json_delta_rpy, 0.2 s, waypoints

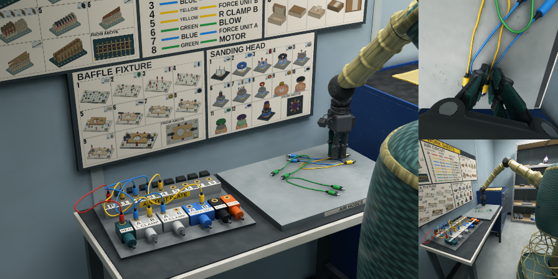R 766 -560 50, 0 0 -100, 90 -44 0, 13. Base. Camera -415 922 931, 72 -57 -41, -63 -78 -2

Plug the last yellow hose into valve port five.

{"arm": {"position": {"x": -3.1, "y": -4.9, "z": 17.9}, "rotation": {"roll": 1.3, "pitch": -0.8, "yaw": 0.4}, "grip": 0.00}}
